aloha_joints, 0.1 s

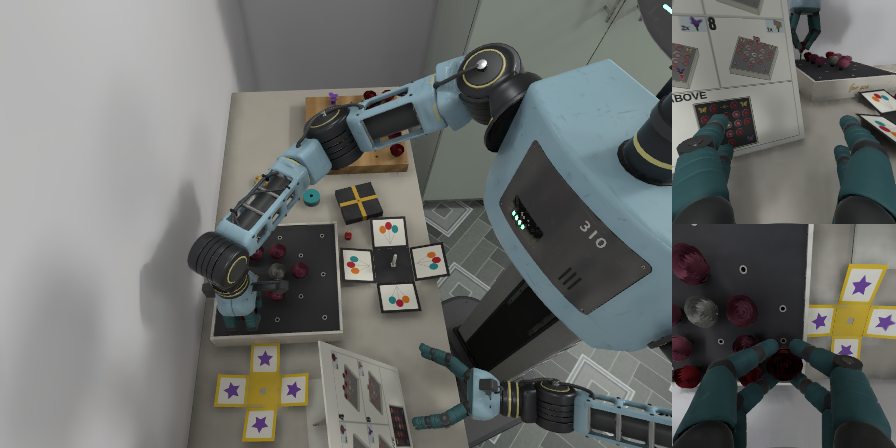R joints 54 29 -57 78 57 -95 -32, 538 -184 874, 0 0 -100, 35 94 -1, 10, tips 19 -13 130, 19 13 130, -19 11 130, -19 -11 130. L joints -47 30 -30 117 -146 -14 -125, 275 64 815, 80 -54 -26, -56 -83 0, 112, tips 19 66 131, 19 -66 131, -19 -66 131, -19 66 131. Torso joints 731. Base. Camera 483 142 1642, -20 -49 -85, -92 39 -1
[-0.813, 0.528, -0.520, 2.041, -2.549, -0.247, -2.175, 1.00, 0.019, 0.066, 0.131, 0.019, -0.066, 0.131, -0.019, -0.066, 0.131, -0.019, 0.066, 0.131, 0.944, 0.514, -0.998, 1.355, 0.995, -1.658, -0.558, 0.09, 0.019, -0.013, 0.130, 0.019, 0.013, 0.130, -0.019, 0.011, 0.130, -0.019, -0.011, 0.130, 0.731, 0.000, 0.000, 0.000]

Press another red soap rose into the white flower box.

[-0.813, 0.529, -0.521, 2.040, -2.549, -0.248, -2.174, 1.00, 0.019, 0.066, 0.131, 0.019, -0.066, 0.131, -0.019, -0.066, 0.131, -0.019, 0.066, 0.131, 0.939, 0.517, -1.000, 1.357, 0.991, -1.648, -0.559, 0.00, 0.019, -0.008, 0.128, 0.019, 0.003, 0.126, -0.019, 0.005, 0.128, -0.019, -0.003, 0.127, 0.731, 0.000, 0.000, 0.000]
